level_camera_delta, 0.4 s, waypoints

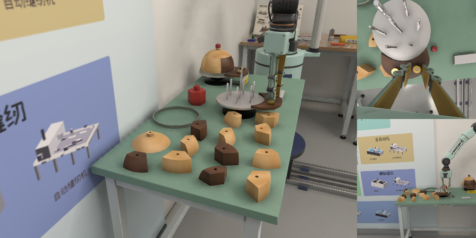R 373 416 1114, 0 100 0, 63 0 78, 37. Base. Camera 512, -1 43 90, 100 2 0

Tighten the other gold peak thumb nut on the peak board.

R500500500500426500500 B500500500
